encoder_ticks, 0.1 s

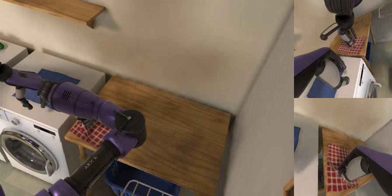R joints 102 21 -99 106 63 -102 122, 753 -127 74, 0 0 -100, 78 -63 0, 0, tips 26 69 218, 37 91 221, 7 90 220, -22 88 213, -48 91 191. L joints 99 46 -89 119 75 -60 33, 687 130 132, 0 0 -100, -71 71 0, 40, tips 26 -49 217, 36 -115 220, 7 -115 219, -22 -116 213, -48 -120 191. Torso joints 373. Camera -44 -713 1222, 68 19 -70, 36 -93 9
3213,2292,919,3257,2762,885,3434,0,26,69,218,37,91,221,7,90,220,-22,88,213,-48,91,191,3178,2568,1039,3403,2901,1364,2428,40,26,-49,217,36,-115,220,7,-115,219,-22,-116,213,-48,-120,191,373

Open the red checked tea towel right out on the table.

3235,2324,929,3239,2774,895,3381,0,29,96,209,35,73,215,8,83,216,-22,88,213,-48,91,191,3180,2569,1036,3401,2900,1369,2426,40,26,-49,217,36,-115,219,7,-115,220,-22,-116,213,-48,-120,191,374
